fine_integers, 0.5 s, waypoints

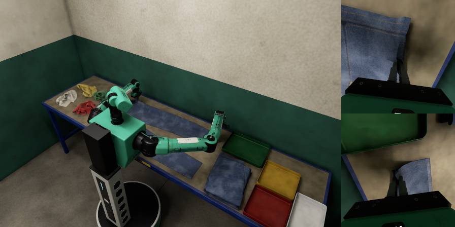R 714 -441 67, 0 -1 -100, -100 0 0, 6. L 691 432 69, 0 1 -100, 100 0 0, 7. Base. Camera -703 -946 1470, 64 44 -63, 57 -82 0
71436,-44124,6711,22204,-22109,33,631,69140,43237,6931,-22114,-22205,-49,729,0,0,0

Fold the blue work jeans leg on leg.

68275,-44158,11415,22185,-22100,15,762,65617,43352,12022,-22077,-22206,-32,704,-1,-3,-1
